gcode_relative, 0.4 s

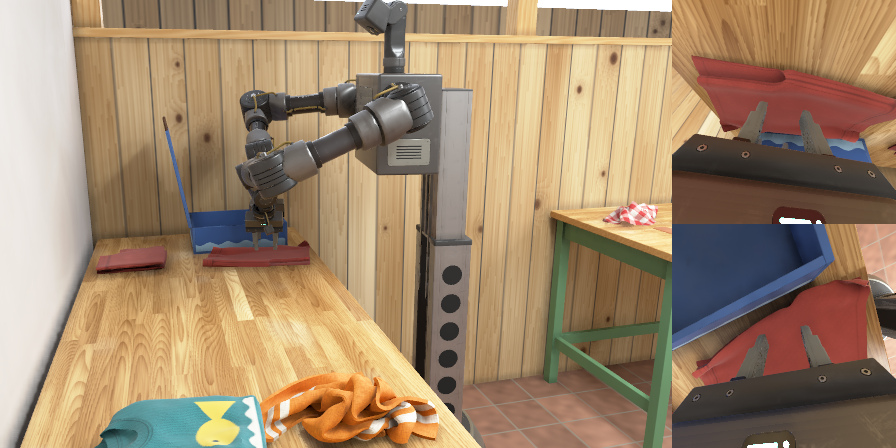R 418 -184 66, -2 -22 -97, -100 8 0, 46. L 430 -61 63, -4 -44 -90, 100 -9 0, 46. Base. Camera 471 1813 590, -13 -96 -24, -99 14 0

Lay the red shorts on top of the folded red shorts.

T1 G91 G1 X-4.4 Y-1.2 Z-18.1
T2 G91 G1 X-5.8 Y-2.5 Z-16.5
